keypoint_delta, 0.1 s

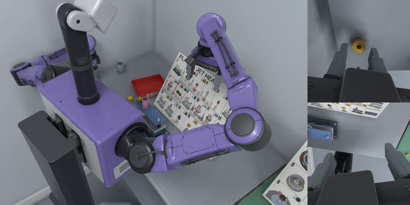R 172 630 756, 0 100 0, 83 0 -56, 94. L -332 971 1212, 0 100 0, 37 0 -93, 41. Base. Camera 1014, 0 70 72, 100 0 0

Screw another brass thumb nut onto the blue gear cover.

R500500500 L501523500 B500500500
